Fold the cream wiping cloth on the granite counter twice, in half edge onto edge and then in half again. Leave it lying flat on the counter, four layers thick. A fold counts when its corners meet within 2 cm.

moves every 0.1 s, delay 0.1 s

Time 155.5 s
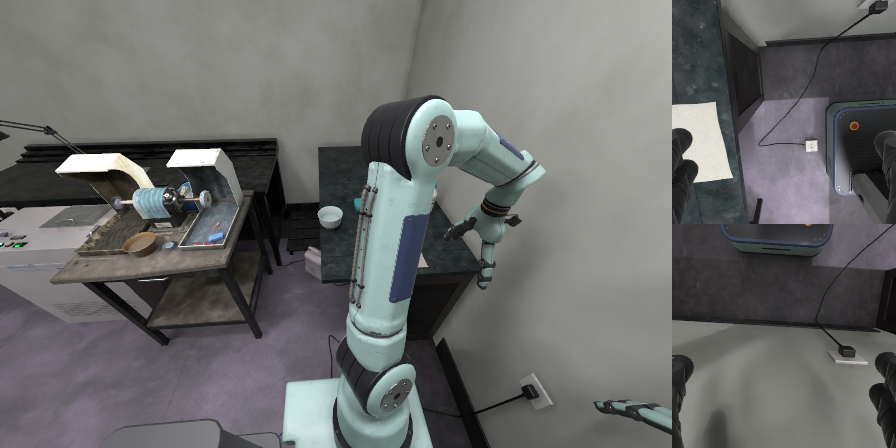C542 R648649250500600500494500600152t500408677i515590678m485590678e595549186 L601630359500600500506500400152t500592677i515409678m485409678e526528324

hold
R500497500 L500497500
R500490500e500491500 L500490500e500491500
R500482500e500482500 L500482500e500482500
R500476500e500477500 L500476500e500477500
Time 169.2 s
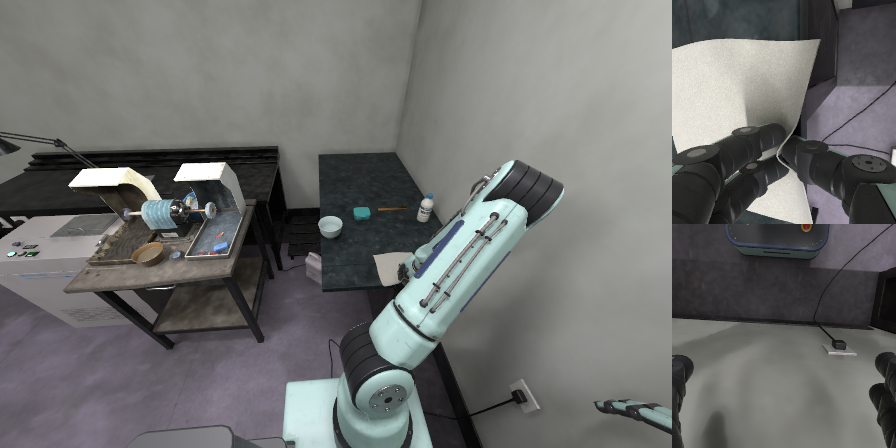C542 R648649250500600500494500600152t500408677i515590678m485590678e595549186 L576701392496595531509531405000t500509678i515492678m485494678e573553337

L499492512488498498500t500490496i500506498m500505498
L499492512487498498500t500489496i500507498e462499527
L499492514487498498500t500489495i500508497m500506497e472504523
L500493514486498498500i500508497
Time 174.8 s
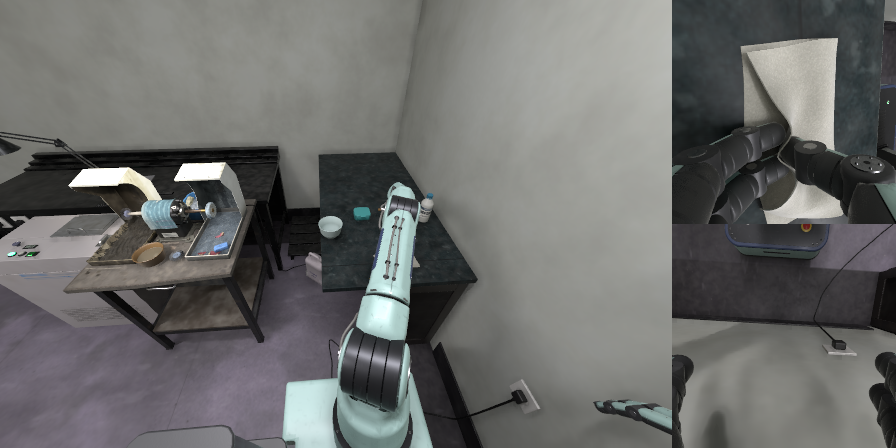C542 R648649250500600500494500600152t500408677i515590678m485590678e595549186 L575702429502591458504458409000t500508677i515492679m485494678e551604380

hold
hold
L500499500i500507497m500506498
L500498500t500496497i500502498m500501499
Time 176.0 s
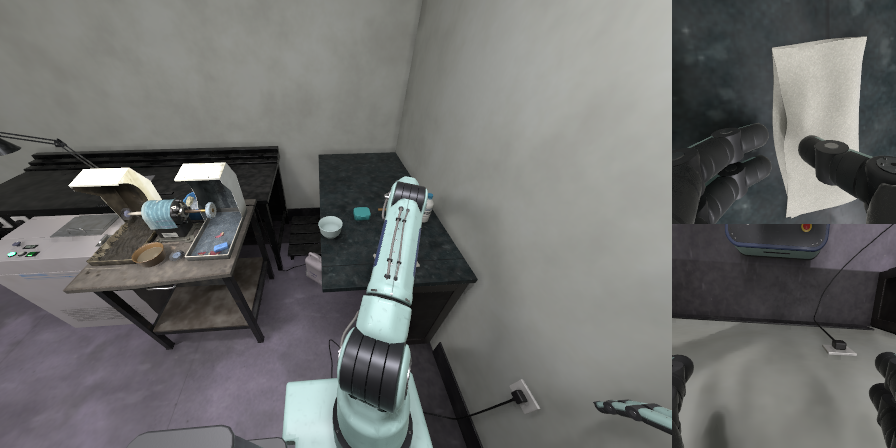C542 R648649250500600500494500600152t500408677i515590678m485590678e595549186 L575698436501598482505482402024t500524676i515477678m485477678e552583373

L500485499510500501500
L500494499
hold
L500500500500500500500
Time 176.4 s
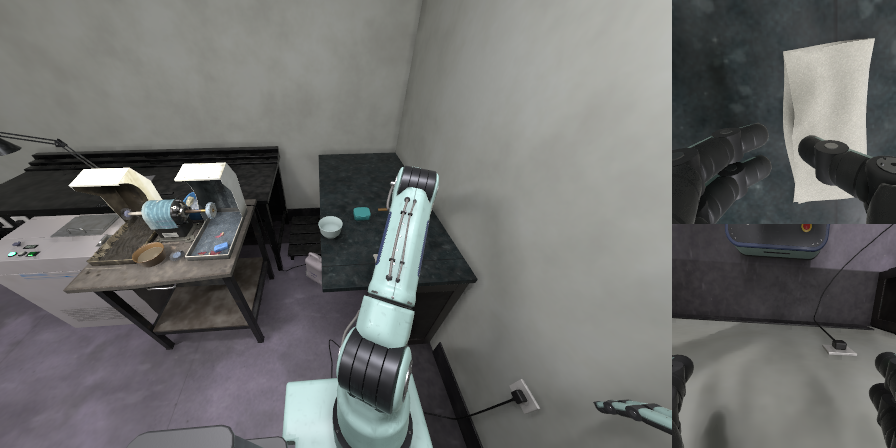C542 R648649250500600500494500600152t500408677i515590678m485590678e595549186 L575693436500600494505494400024t500524676i515477678m485477678e552575369

hold
hold
L500495500500488500500t500502500i500498500m500498500
L500489499501475501500t500506500i500495500m500494500
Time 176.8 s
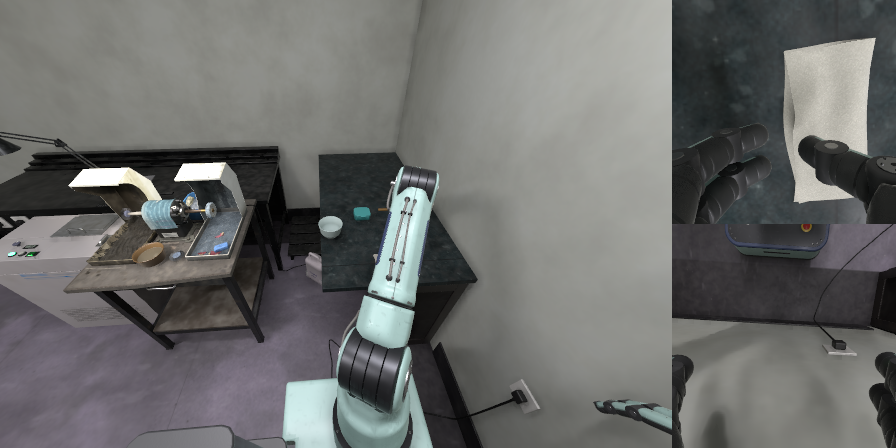C542 R648649250500600500494500600152t500408677i515590678m485590678e595549186 L575693436501600494512494401025t500524676i515477678m485477678e552575368

L500484498501470501500t500509500i500491500m500491500
L500484496501470501500t500511500i500489500m500489500
L500483496501470501500t500511500i500488500m500488500
L500483493501470501500t500511500i500488500m500488500
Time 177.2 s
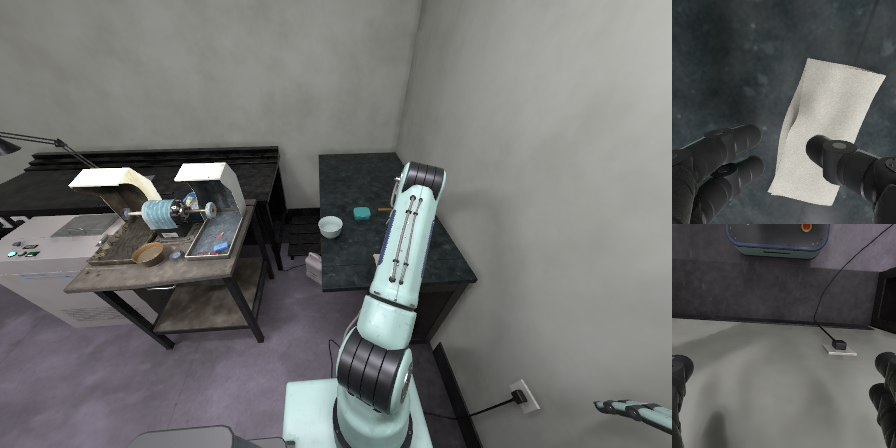C542 R648649250500600500494500600152t500408677i515590678m485590678e595549186 L575687435501600496549496413044t500534676i515468678m485468678e554569364

L501484490501470501500t500511500i500488500m500488500
L501486488500470501500t500512500i500488500m500488500
L501489487500471501500t500512500i500488500m500488500
L500491486501471502500t500512500i500488500m500488500
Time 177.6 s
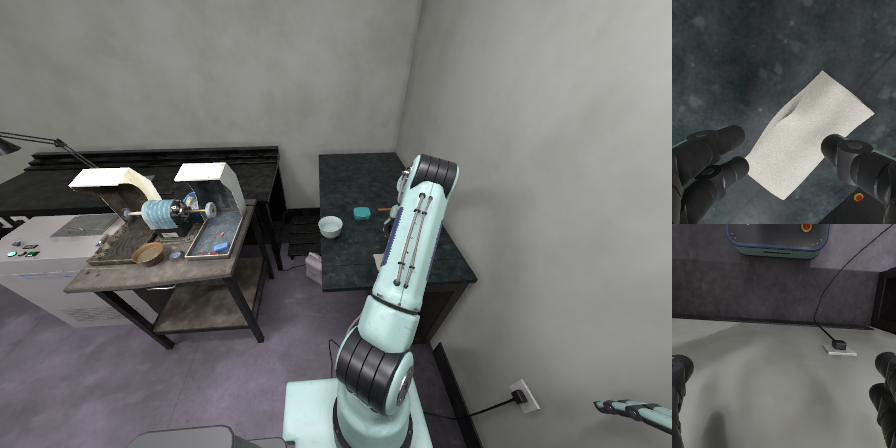C542 R648649250500600500494500600152t500408677i515590678m485590678e595549186 L575680430501600498585498447076t500550676i515452678m485452678e556562358

L501494483501470502500t500512500i500489499m500489500
L501495483501470501500i500491499m500491500
L501497484500470501500i500495500m500495500
L501499487500472501500
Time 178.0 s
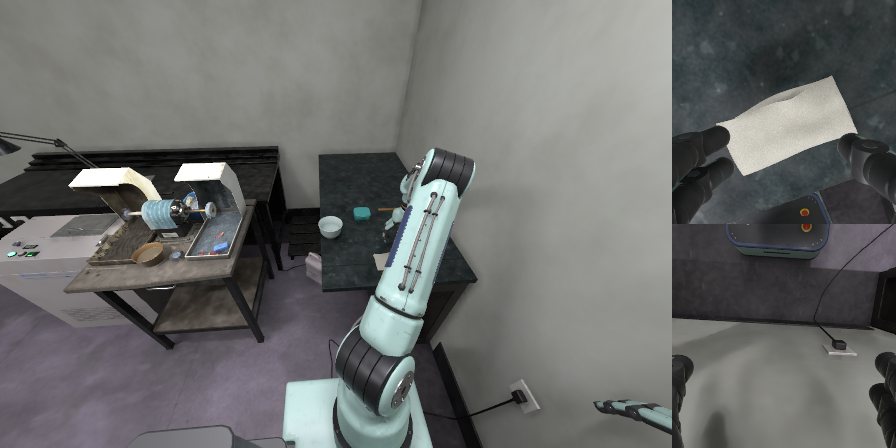C542 R648649250500600500494500600152t500408677i515590678m485590678e595549186 L576678423500600500599500489098t500561676i515440678m485440678e560557352

L501500493500483501500
hold
hold
L497507500500499500500t500496500i500501500m500502500
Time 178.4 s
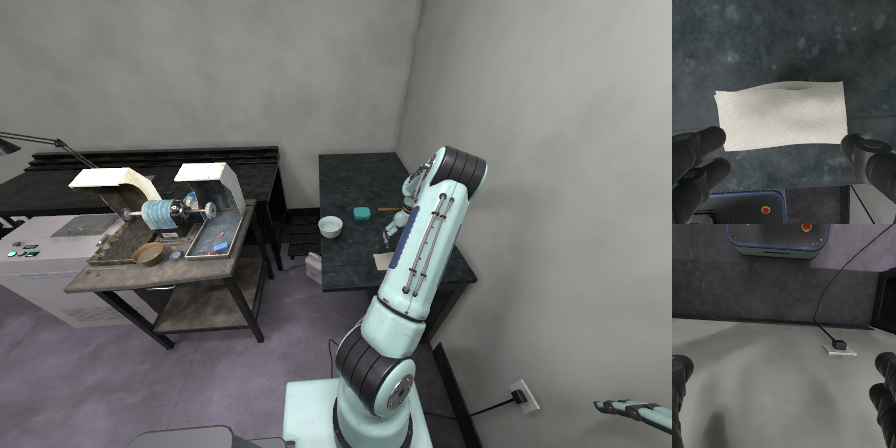C542 R648649250500600500494500600152t500408677i515590678m485590678e595549186 L576678421499600500600501505099t500561676i515440678m485440678e561557350

L495516500t500494500i500505500m500505500
L492528501500499500500t500494500
L491536501500498500500t500497500i500505500m500505500e502518514
L492541501i500504500e503521516
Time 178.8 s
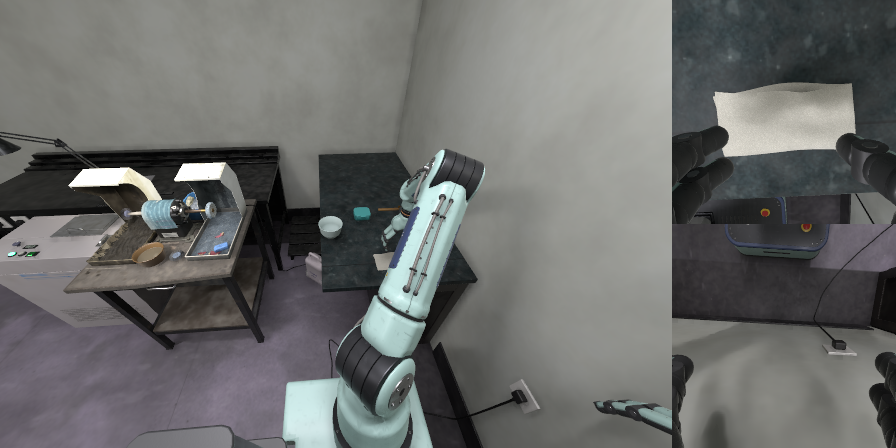C542 R648649250500600500494500600152t500408677i515590678m485590678e595549186 L573686422499600500600501507090t500556676i515444678m485444678e563562355

L495540501500499500500e505522514
L497532500501499500500i500503500m500503500e505519511
L499522499501499500500t500499500i500501500m500501500e503513507
L500510500e501506504
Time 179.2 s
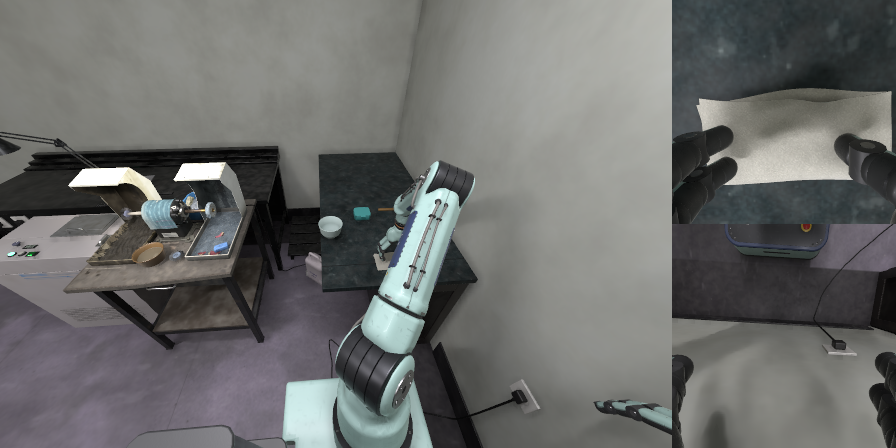C542 R648649250500600500494500600152t500408677i515590678m485590678e595549186 L571702422499600500600501509086t500556676i515447678m485447678e565570359

L500503500m500499500
hold
hold
hold
hold
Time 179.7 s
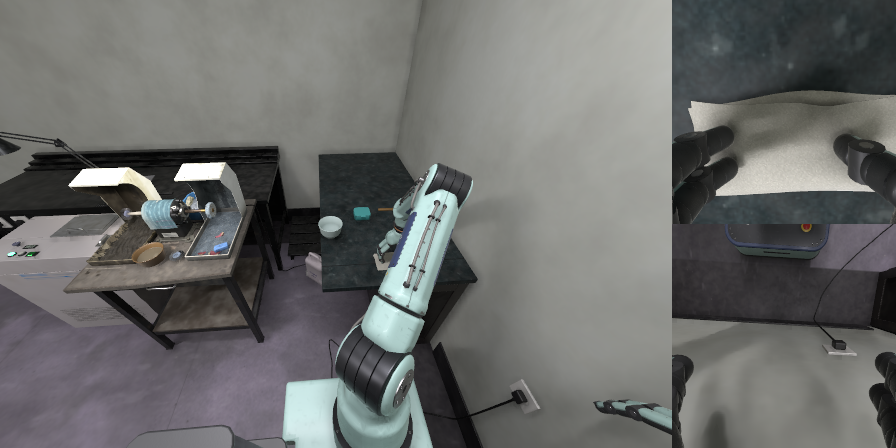C542 R648649250500600500494500600152t500408677i515590678m485590678e595549186 L571703422499600500600501509086t500555676i515447678m485447678e565571360

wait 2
L500501499500504500500
L500501498500511500500
L501500497500516500500
L502500497500518500500
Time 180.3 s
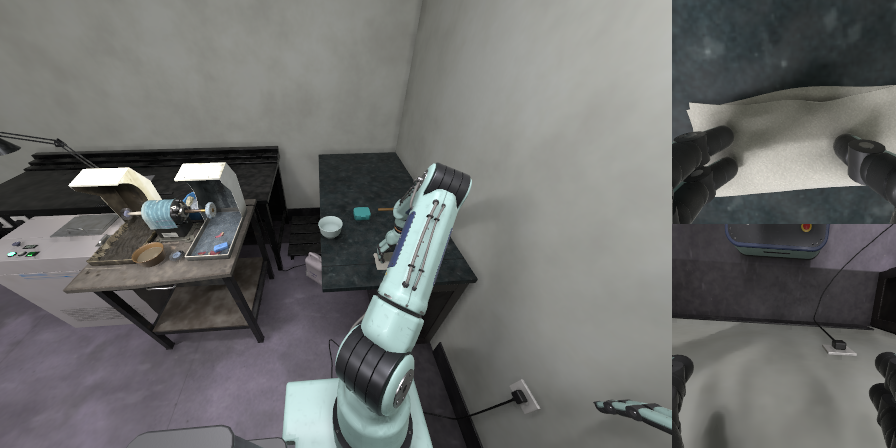C542 R648649250500600500494500600152t500408677i515590678m485590678e595549186 L571704421499600500600501495086t500555676i515447678m485447678e563570360

L502501496500519500500
L502501495500518500500
L502501495500518500500
L502501496500518500500
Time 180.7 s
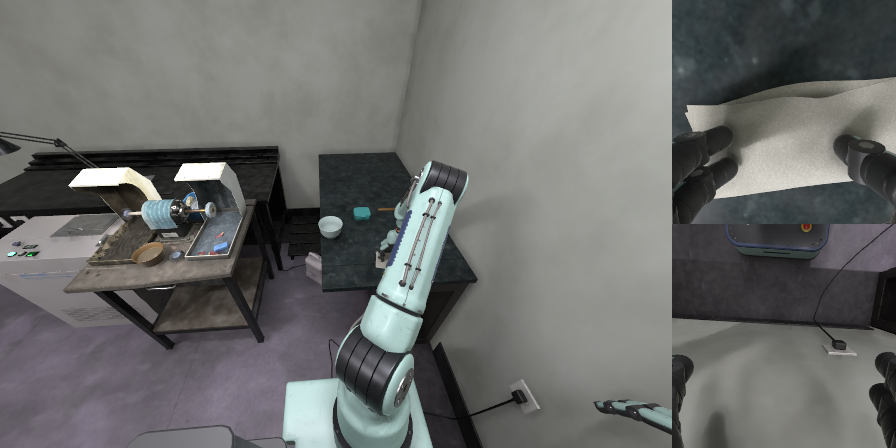C542 R648649250500600500494500600152t500408677i515590678m485590678e595549186 L572704420499600501595502468086t500555676i515447678m485447678e562569360

L502501495499518500500
L502501495499518500500
L502501495500518500500
L502501495500518500500
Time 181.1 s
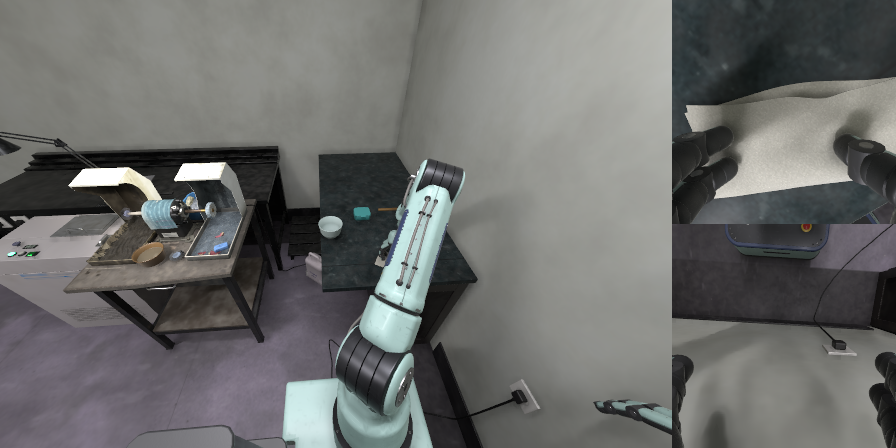C542 R648649250500600500494500600152t500408677i515590678m485590678e595549186 L573704418499600501583502444086t500555676i515446678m485447678e560567361

L502501495499518500500
L502501496499518500500
L502501495500518499500
L502501495500518499500
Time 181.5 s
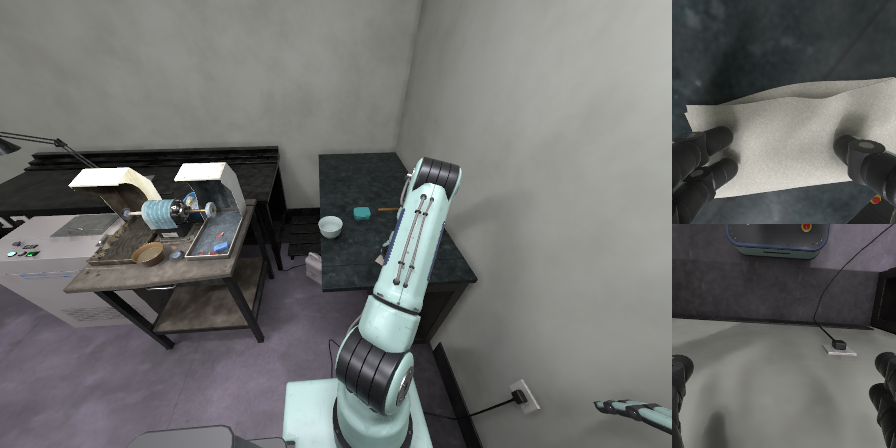C542 R648649250500600500494500600152t500408677i515590678m485590678e595549186 L574704416499600501565501424086t500555676i515446678m485447678e557566361

L502501495500518500500
L502501495499518500500
L502501495499518500500t500500501
L502502495500518500500
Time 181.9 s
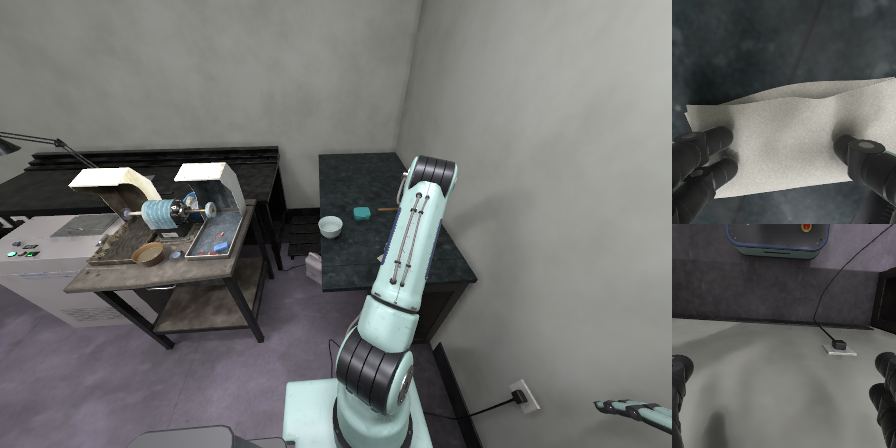C542 R648649250500600500494500600152t500408677i515590678m485590678e595549186 L575704414500600501542501409086t500555677i515446678m485447678e555565361

L502501495500518500500
L502502495499518500500
L501502496499518500500
L501502497500518500500t500501500
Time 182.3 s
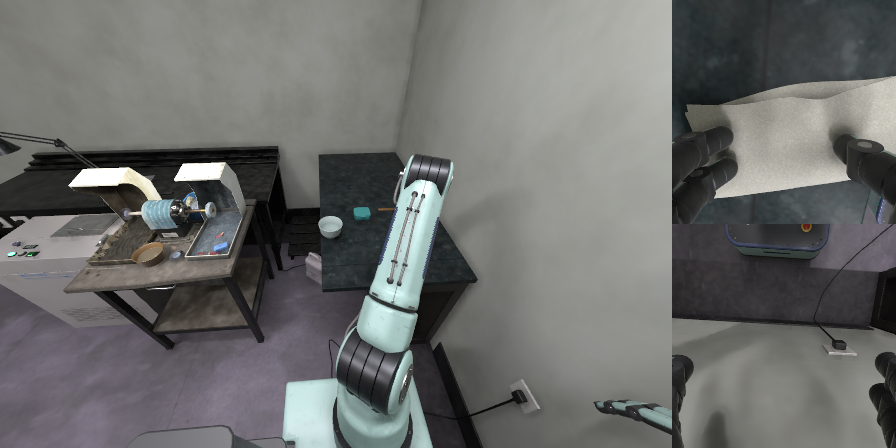C542 R648649250500600500494500600152t500408677i515590678m485590678e595549186 L576704412500600501516501401086t500555677i515446678m485447678e553564362

L500502497500514500500
L500502498t500500499
hold
hold
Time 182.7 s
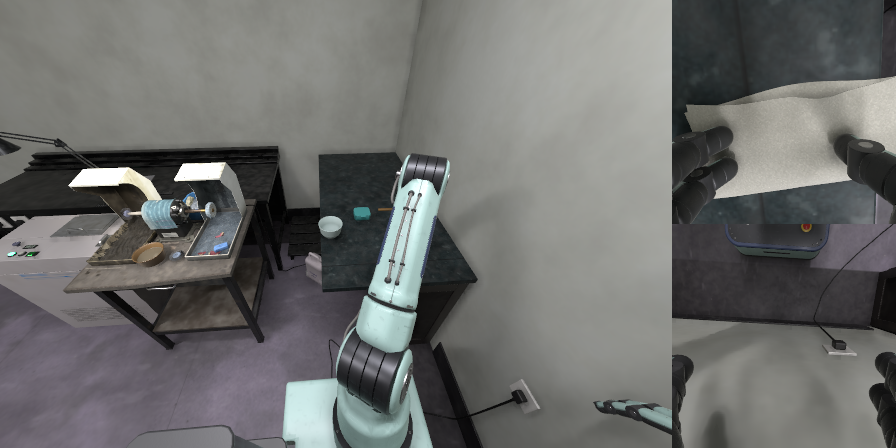C542 R648649250500600500494500600152t500408677i515590678m485590678e595549186 L576704412501600501504501400086t500555676i515446678m485447678e552564362

Li500501500
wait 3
L507488491504499501500
L513478482508498501500
L512480477509498501500
